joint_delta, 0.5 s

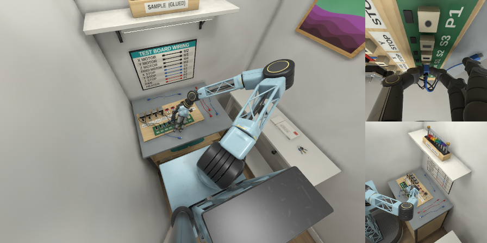R joints 66 73 61 126 130 -32 24, 536 44 58, -2 62 -79, -100 -1 1, 8, tips 0 -16 175, 30 95 176, 0 15 178, -30 95 176. Torso joints 613. Base. Camera 5 177 901, 50 -20 -84, -37 -93 0

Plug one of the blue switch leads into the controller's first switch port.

R500498501501501499501502t500499500i500500500m500501500r500500500 B500500500
